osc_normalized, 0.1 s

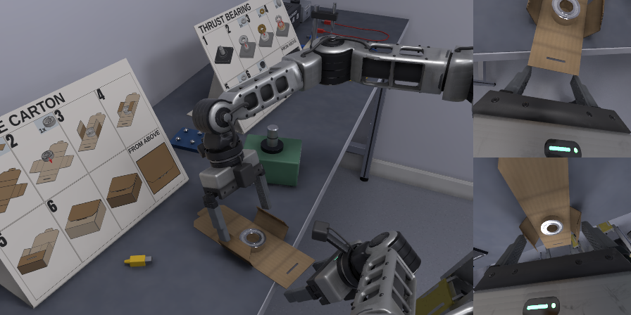R 481 -65 53, -30 22 -93, -57 -82 0, 110. L 359 22 -8, 53 -37 -76, -58 -82 0, 78. Base. Camera 418 593 658, 10 -81 -57, -99 -12 0

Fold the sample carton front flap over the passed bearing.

[0.001, -0.006, -0.013, 0.000, 0.000, 0.000, -0.27, 0.006, 0.000, 0.006, 0.000, 0.000, 0.000, -0.41, 0.000, 0.000, 0.000]
